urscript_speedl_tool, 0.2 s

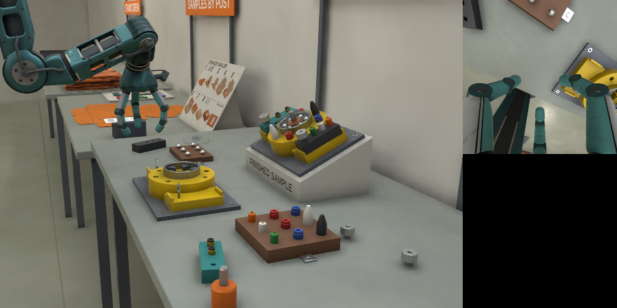R -231 279 1271, 2 100 0, 36 -1 -93, 74, tips 0 -45 153, 39 23 153, -39 23 153. Base. Camera 400, 0 27 96, 100 0 0

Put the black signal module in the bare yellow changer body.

speedl(in_tool([0.064, -0.241, 0.032, -0.04, -0.10, 0.45]), a=5)
rq_move(127)
set_thumb([0.000, 0.000, 0.000])
set_index([0.000, 0.000, 0.000])
set_middle([0.000, 0.000, 0.000])
set_base([0.000, 0.000, 0.00])
